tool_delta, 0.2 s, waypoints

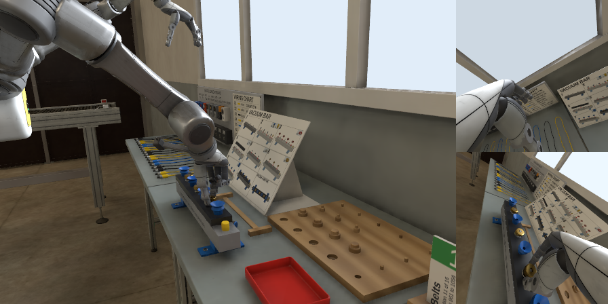R -59 319 813, 0 100 0, 32 0 95, 14, tips 15 29 134, 16 71 136, 7 47 80, -11 43 71. L -159 -91 1338, 0 100 0, -84 0 -54, 104, tips 9 10 133, 25 -112 135, 6 -113 135, -11 -113 131. Camera 415, -1 24 97, 100 5 0

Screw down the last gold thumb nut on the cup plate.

R499499500500499506497t500501500i500495499m500500500r500500500 L500500500
